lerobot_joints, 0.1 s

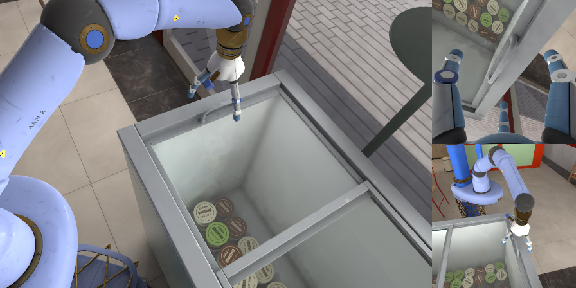R joints 21 54 -18 58 15 70 -82, 585 -303 931, 0 0 -100, 71 71 0, 142, tips 0 -82 147, 71 41 147, -71 41 147. Torso joints 531. Camera 9 -366 1548, 56 5 -83, 25 -96 11
{"j1.pos": 21.4, "j2.pos": 54.1, "j3.pos": -18.0, "j4.pos": 58.1, "j5.pos": 15.4, "j6.pos": 69.9, "j7.pos": -82.5, "grip.pos": 100, "thumb_x.pos": 0.0, "thumb_y.pos": -82.2, "thumb_z.pos": 147.0, "index_x.pos": 70.6, "index_y.pos": 40.9, "index_z.pos": 146.8, "middle_x.pos": -70.8, "middle_y.pos": 41.1, "middle_z.pos": 146.7, "t1.pos": 530.6}

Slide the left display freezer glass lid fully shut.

{"j1.pos": 21.3, "j2.pos": 51.9, "j3.pos": -18.2, "j4.pos": 57.1, "j5.pos": 14.8, "j6.pos": 73.0, "j7.pos": -82.1, "grip.pos": 100, "thumb_x.pos": 0.0, "thumb_y.pos": -82.5, "thumb_z.pos": 147.2, "index_x.pos": 70.8, "index_y.pos": 41.2, "index_z.pos": 146.7, "middle_x.pos": -71.5, "middle_y.pos": 41.5, "middle_z.pos": 146.1, "t1.pos": 530.6}
